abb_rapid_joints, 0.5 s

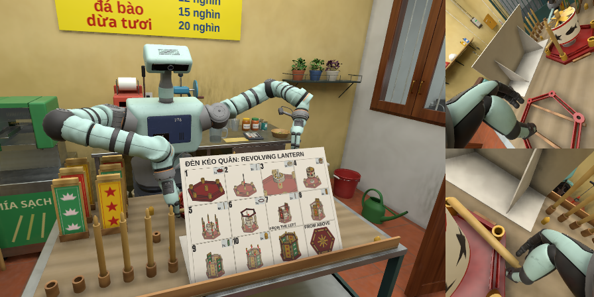R joints 97 51 -89 108 -122 76 -103, 475 -57 45, -30 29 -91, 91 -19 -36, 15, tips 13 20 104, 12 59 105, 5 36 62. L joints 47 117 -40 108 148 -61 -13, 420 412 186, 0 0 -100, -82 57 0, 40, tips 13 -13 104, 18 -66 105, 4 -66 105. Torso joints 263. Base. Camera 1193 -221 510, -87 37 -33, 39 92 3
T_ROB_R: MoveAbsJ [97.3,51.3,-89.1,107.6,-122.3,75.7,-102.5], vmax, fine, tool0;
T_ROB_R: g_MoveTo 15.2;
T_ROB_R: Set_thumb [12.8,19.9,104.4];
T_ROB_R: Set_index [12.3,59.0,105.2];
T_ROB_R: Set_middle [5.3,36.4,62.1];
T_ROB_L: MoveAbsJ [46.7,117.0,-39.6,108.0,147.7,-60.7,-12.6], vmax, fine, tool0;
T_ROB_L: g_MoveTo 40.2;
T_ROB_L: Set_thumb [12.9,-12.9,104.1];
T_ROB_L: Set_index [17.7,-65.5,105.3];
T_ROB_L: Set_middle [3.5,-65.8,105.0];
Set_torso [263.1];
Set_base [0.0,0.0,0.0];

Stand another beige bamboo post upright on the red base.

T_ROB_R: MoveAbsJ [97.0,51.2,-89.2,107.7,-122.6,75.5,-102.2], vmax, fine, tool0;
T_ROB_R: g_MoveTo 5.7;
T_ROB_R: Set_thumb [12.8,24.9,104.4];
T_ROB_R: Set_index [13.3,53.4,105.2];
T_ROB_R: Set_middle [5.2,36.8,62.0];
T_ROB_L: g_MoveTo 40.3;
T_ROB_L: Set_thumb [13.1,-12.8,104.1];
T_ROB_L: Set_index [17.7,-66.0,105.4];
T_ROB_L: Set_middle [3.5,-66.5,105.0];
Set_base [0.0,-0.1,0.0];
